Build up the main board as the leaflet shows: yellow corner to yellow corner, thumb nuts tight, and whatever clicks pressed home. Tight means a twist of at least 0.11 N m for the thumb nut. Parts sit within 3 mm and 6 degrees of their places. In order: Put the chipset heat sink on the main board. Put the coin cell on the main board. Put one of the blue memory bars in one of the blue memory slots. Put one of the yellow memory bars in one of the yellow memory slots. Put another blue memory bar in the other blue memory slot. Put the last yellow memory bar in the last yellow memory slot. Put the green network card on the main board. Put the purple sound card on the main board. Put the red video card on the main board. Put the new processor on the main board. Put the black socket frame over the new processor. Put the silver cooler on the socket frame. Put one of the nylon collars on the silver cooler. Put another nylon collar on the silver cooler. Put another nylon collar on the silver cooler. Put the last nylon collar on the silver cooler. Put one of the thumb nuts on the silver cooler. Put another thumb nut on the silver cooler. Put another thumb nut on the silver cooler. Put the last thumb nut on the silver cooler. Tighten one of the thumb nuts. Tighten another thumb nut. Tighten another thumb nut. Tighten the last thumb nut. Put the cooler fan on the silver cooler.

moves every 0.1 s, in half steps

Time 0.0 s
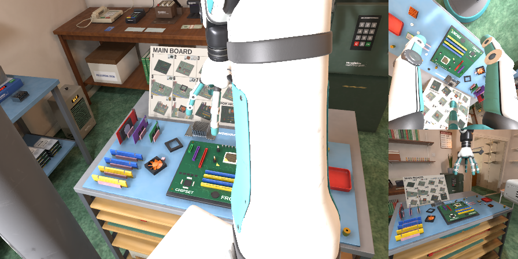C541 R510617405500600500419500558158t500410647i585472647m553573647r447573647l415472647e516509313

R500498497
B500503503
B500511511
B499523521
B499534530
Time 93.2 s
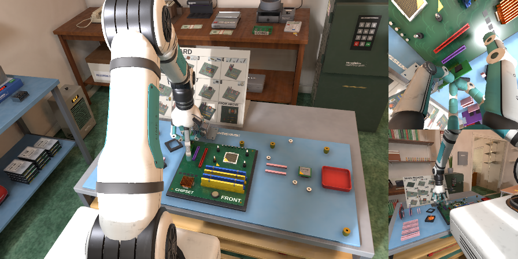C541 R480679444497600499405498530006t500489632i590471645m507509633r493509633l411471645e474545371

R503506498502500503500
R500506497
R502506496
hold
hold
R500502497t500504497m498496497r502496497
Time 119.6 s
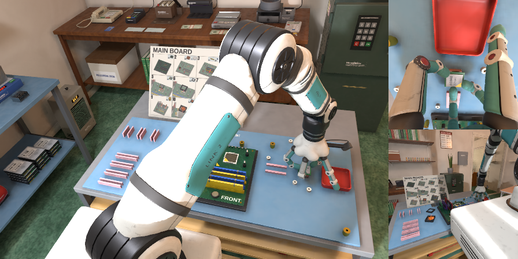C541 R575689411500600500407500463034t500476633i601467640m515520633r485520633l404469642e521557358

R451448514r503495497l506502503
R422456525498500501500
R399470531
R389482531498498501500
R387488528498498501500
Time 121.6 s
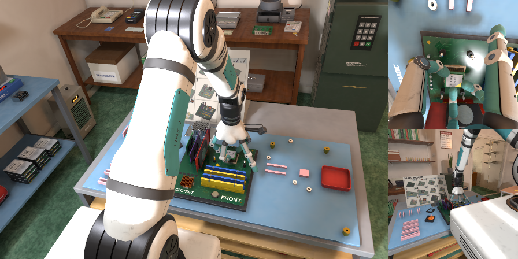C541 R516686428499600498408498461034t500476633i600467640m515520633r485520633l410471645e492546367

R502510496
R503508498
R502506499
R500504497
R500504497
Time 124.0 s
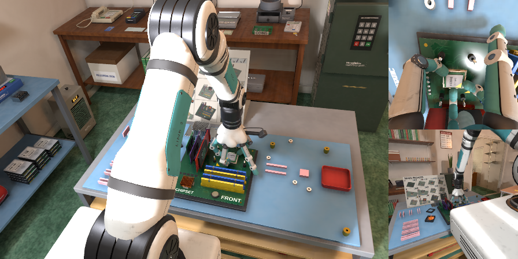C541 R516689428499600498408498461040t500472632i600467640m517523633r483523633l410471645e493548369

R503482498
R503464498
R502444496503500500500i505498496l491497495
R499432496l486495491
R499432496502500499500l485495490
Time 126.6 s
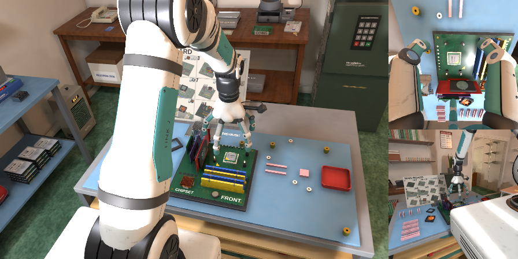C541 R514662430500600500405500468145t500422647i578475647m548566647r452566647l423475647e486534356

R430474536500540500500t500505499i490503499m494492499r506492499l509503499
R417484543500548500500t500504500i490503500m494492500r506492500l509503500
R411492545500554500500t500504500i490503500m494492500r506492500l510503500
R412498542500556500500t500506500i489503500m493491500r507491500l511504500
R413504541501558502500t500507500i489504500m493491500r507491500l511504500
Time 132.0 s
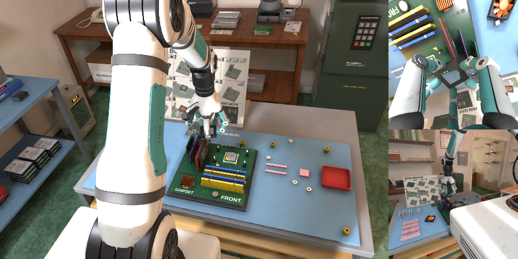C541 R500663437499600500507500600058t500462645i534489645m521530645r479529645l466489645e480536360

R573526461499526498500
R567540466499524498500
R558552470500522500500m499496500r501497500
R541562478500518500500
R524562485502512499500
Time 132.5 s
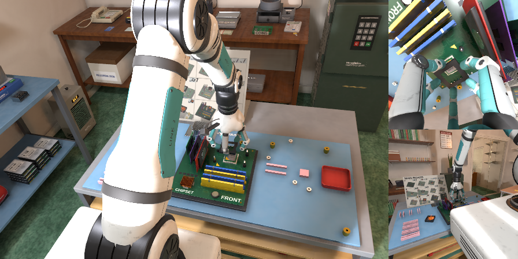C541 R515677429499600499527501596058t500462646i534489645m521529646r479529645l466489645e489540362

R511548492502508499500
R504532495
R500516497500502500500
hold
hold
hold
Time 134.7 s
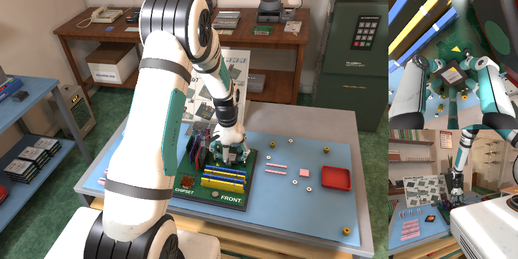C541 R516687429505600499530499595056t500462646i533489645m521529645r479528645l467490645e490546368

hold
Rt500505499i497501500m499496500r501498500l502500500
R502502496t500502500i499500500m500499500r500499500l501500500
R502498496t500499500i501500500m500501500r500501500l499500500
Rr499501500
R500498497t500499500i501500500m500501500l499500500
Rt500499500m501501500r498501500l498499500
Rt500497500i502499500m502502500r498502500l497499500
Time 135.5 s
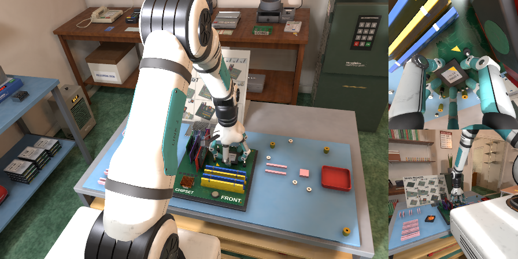C541 R516686429505600499531499595059t500460646i535489646m522530645r478529645l466489645e490546368

Rr498503500
R502496496t500499500i501499500m501501500r499501500l499500500
R502478496t500497500i505498500m503504500r497504501l495498501
R500456497500504500500t500494500i509497501m505507501r495507501l491497502
R495430504500520500500r495508501l491497502
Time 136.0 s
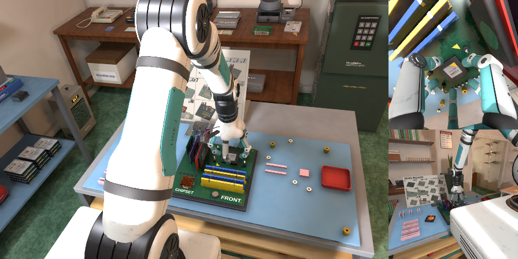C541 R516680429505600499534499594073t500454647i541486646m526536646r474535646l459487646e490543365

R487412517501540502500i506498501
R478414538501556502500l497499500
R468428558500566503500m501501500l498499500
R461450568500570503500i501500500m501501500
R459470569501570502500
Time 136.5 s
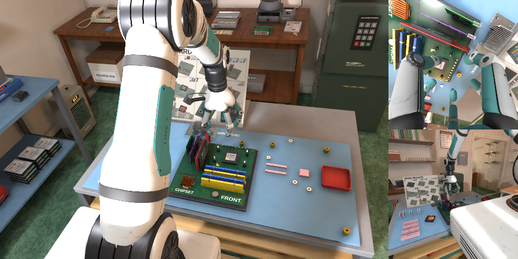C541 R508662443503600497579500561080t500452646i545485647m528539646r472539646l454485647e484540363

R459488569501570502500
R460496571504570502500
R460510571504570502500
R461522568503570500500
R463542564503566500500
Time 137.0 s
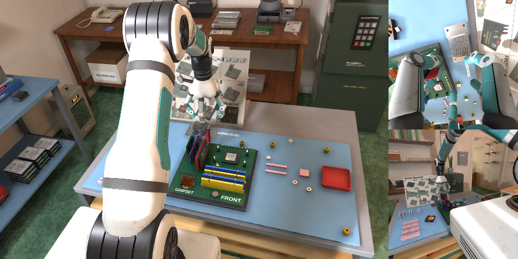C541 R496664463500600498600500499080t500452646i546485647m528539646r472539646l454485647e481551375

R470558557504562499500
R479566540504552499500
R488566521503540500500
R496552508503526500500
R498534501503514500500
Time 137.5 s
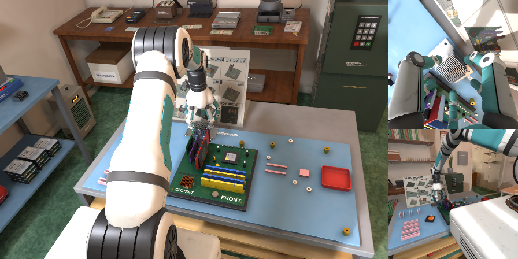C541 R492681471500600499592499461080t500452646i546485647m528539646r472539646l454485647e479565384

R500514500
R500504497
hold
hold
R501506494
R500514493500498500500
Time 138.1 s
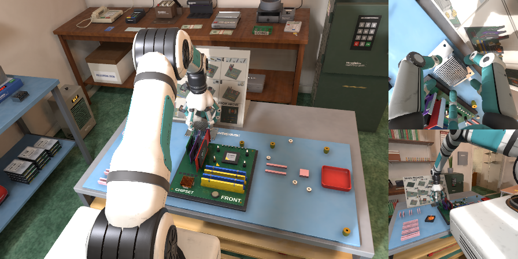C541 R492683471500600500592500460080t500452646i546485647m528539646r472539646l454485647e479566385

R498516494
R499514496
R501512494
R502508496
hold
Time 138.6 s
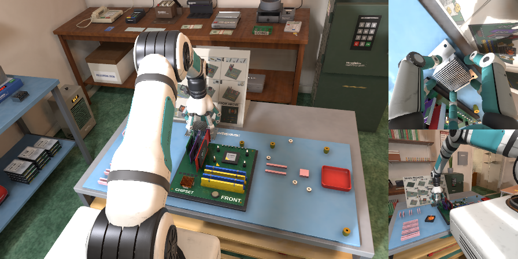C541 R491687470500600500592500461080t500452646i546485647m528539646r472539646l454485647e479568386

hold
R500498497t500502500i498501500m499499500r501499500l502500500
Rt500501500i499500500r500500501l501500500
Rt500507499i491503498m494492498r505492499l509503498
Rt500501500i499500500m499499500r500499500l501501500
Ri499500500m500499500r501499500l501500500
Rt500508498i489504498m494491498r507491497l511504498
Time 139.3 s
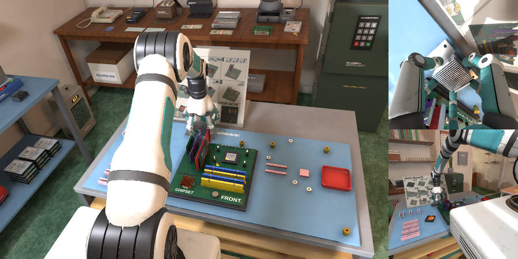C541 R491687470500600500592500461073t500455646i542486646m526536646r474536646l458486646e479568386

Rt500501500i499501500m500499500r501499500l501500500
Ri497501501m498498501r502497501l503501501
Rt500498500i502499501m502502501r498502501l502501501
Rl503501501
Ri501500500l505501500
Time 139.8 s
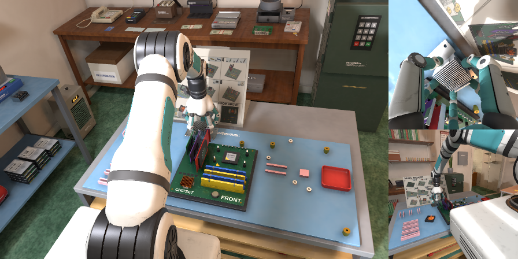C541 R491687470500600500592500461070t500455646i538487647m525534646r475535647l464488647e479568386

Rr499501500l505501500
Rt500504499i493502498m495494498r504494498l507502497
Rt500514496i480506493m487483493r513482493l519506492
Rt500523492i469510485m480474486r519473486l530510484
Rt500524491i468510484m482473485r518474486l532510483
Rm486474487r515475487
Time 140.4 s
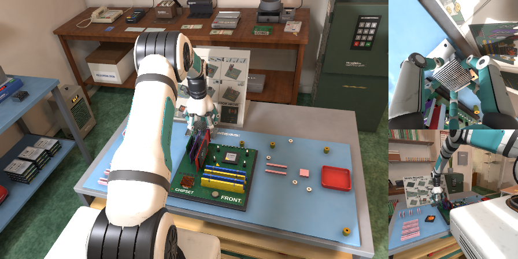C541 R491687470500600500592500461061t500457645i536488645m519531645r480531645l468490645e479568386

hold
Ri468510484m488474487r514475487
Rm489474487
hold
Rr513474487l530508483
Rm490473488l530508484
hold
hold
Rt500524491m491473487r511474487l530508484
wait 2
R502480496m492472488r511474488
R502462496
R501440492
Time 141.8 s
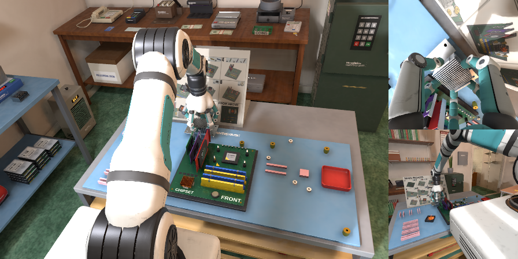C541 R491682470500600500592500461060t500457645i536488646m520530645r480530645l468490645e479566385

R503422488i467511483m493472488r509474488
R514408478
R523408464
R534420445
R544438431m494472488r508474489
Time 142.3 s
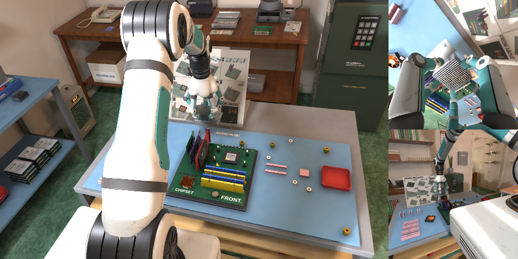C541 R497660460500600500592500461060t500457645i536488646m520530645r480530645l468490645e480550374

R548460420500498500500
R552478415
R553494410m496471488r507474489
R553506410
R551524414
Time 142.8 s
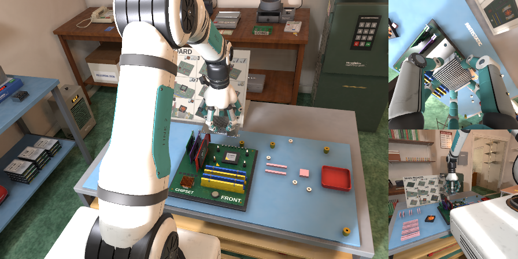C541 R511658437500600501592500462060t500457645i536488646m520530645r480530645l468490645e484536359

R545538423
R532550445
R518552467
R508544484i466511482m497471488r505474489l530507484
R503530493
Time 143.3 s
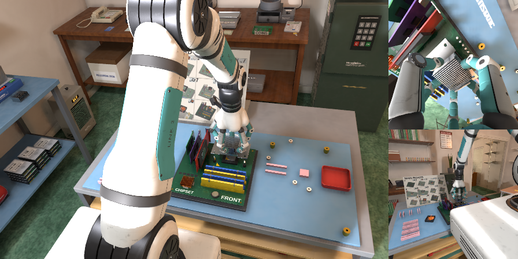C541 R517671427500600500592500462061t500457646i536488646m520530645r480530645l468490645e489537358

R500514497500498500500
Rm498471489r505474490
R500496497500500500500
hold
Ri467511483m499471489r504474490
R500502500
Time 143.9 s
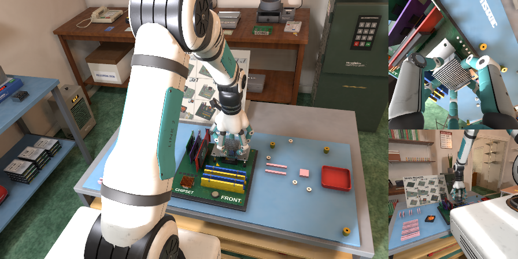C541 R517673427500600500593500462061t500457646i536488646m520529645r480530645l468489645e490538359

R500506500498500501500
R499508498
R499506498
R499504498
R502504499i466511482m500471489r503474490l531507484
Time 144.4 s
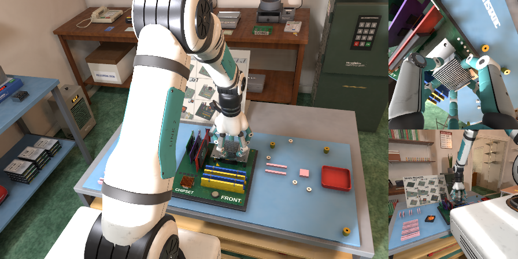C541 R516675427500600499593500462061t500457646i536488646m520529645r480530645l468489645e490540361

R502508499
R499512498
R500508500
R500506500
R499506498i467511482m500472489r502474490l531507483
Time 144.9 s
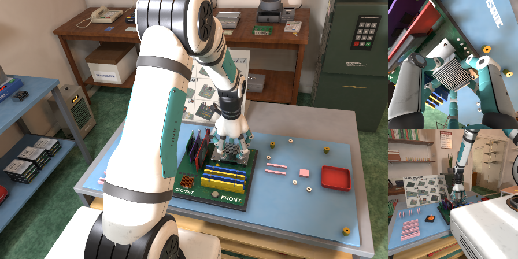C541 R516678427500600499593500462061t500457646i536488646m520529645r480530645l468489645e491541363

R499508498
R499506498
R499504498
R499496498
R499496498
Rt500525490i466511482r501474490l531506483
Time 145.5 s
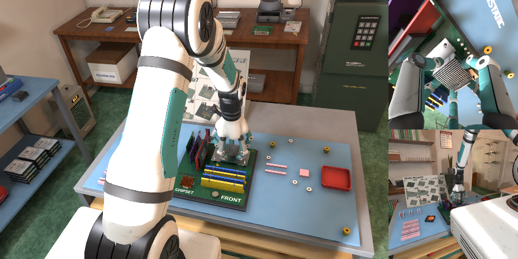C541 R517679427500600499593500462061t500457646i536488645m520529645r479529645l468489645e491542363

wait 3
R499498498500500500500t500516495i479507491m497484494r504485495l520504491
Rt500503499i496501499m500497499r500497499l504501499
Rt500499500i500500501m501500500r499500500l499500500
Ri500499500m501500500r499500500
Rt500499500i500499500r499500500
Rt500499500i500500499m501500500l500499500
Rt500496500i503499500m503502500r497502500l497498500
Rt500496500i504499500m504503500r497502500l496498500
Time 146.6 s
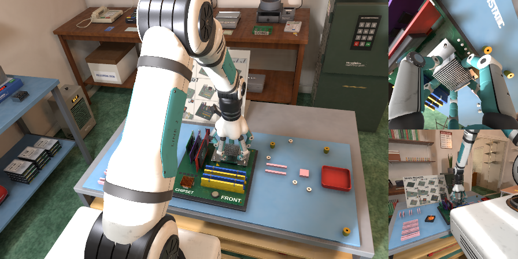C541 R516679427500600499593500463069t500453646i539487646m522533645r477533646l465488646e491542363

Rt500497500m504502500r497502500
Rt500501500i502499500m502501500l499499500
Rm500499500
Ri502499500m501502500r498502500l498499500
Ri503499500m503504500r497503500l494499500
Rt500500501m503504501r497504501l493498501
Ri502500501
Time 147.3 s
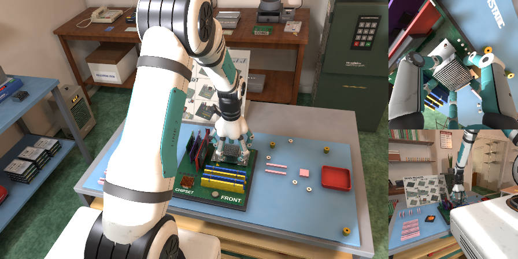C541 R516679427500600499593500462076t500453646i544485646m527537646r473537646l458486646e491542363

Rl496499501
Ri501500500m501501500l498500500
hold
hold
R500482497
R502466496
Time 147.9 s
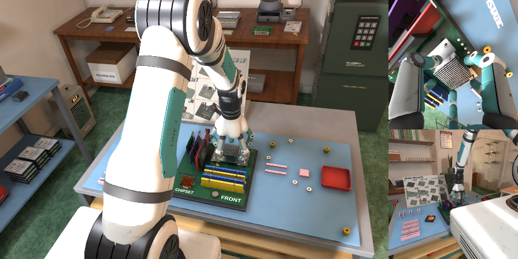C541 R516677427500600499593500462079t500452647i545485646m528539646r472538647l455485647e491541363

R501452494502500499500
R499448496
R499454498
R500464500
R500480500
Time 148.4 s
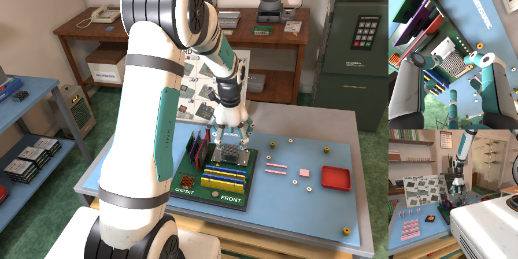C541 R516666427501600500593499462079t500452647i545485646m528539646r472538647l455485647e488535357

R502492499
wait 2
Rt500499500i501500500l499500500
Rt500494502i511497502m504505502r496505502l490497502
Rt500483503i531490501m511515503r488516503l471491501
Rt500470502i546485496m520527502r481526502l449483493
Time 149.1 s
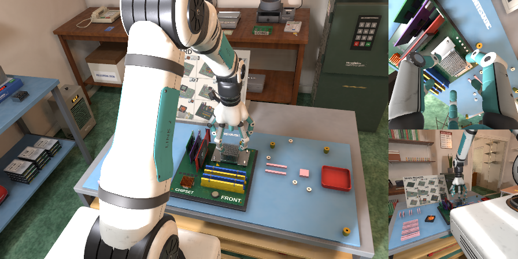C541 R516665427500600499593499462092t500446649i556482648m532544648r468544649l445482649e488535356

Rt500468499i554482484m520527499r481526499l443481481
Rt500476497i540487482r486519497l460487482
Rt500487498i519494488m508510497r492511497l485495490
Rt500492498i509497492r496506498l493498493
Rl496499496
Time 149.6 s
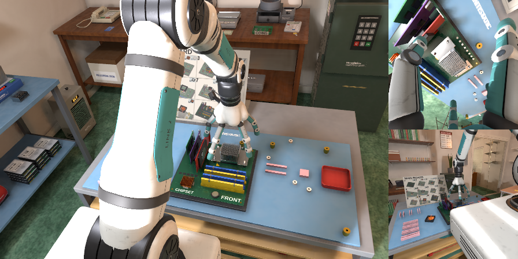C541 R516665427500600499593499462158t500411647i608465633m552571647r448571647l392465633e488535356

Rt500499500
Rt500505500i502499498m499499500r501499500
R510498497502498499500t500509500m497496500r503496500
R523496498502496499500t500511500m495493500r505493500
R529496499501496502500t500510500m494492500r506492500
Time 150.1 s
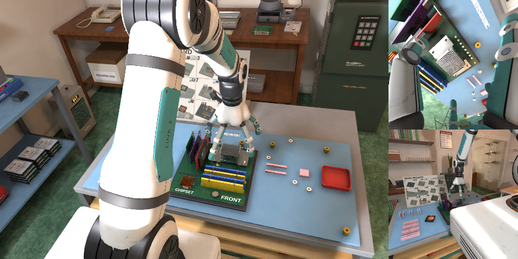C541 R519665427501600500593499464151t500418647i612463629m550568647r450568647l387464629e489535356

R533496501501494502500t500508500m493492500r506491500
R544494503500490500500t500506500m493492500r506491500
R555492504500488500500t500505500m493491500r506491500
R561492505500486500500t500505500m494491500r506491500
R564494506500484500500t500506500m494491500r507491500
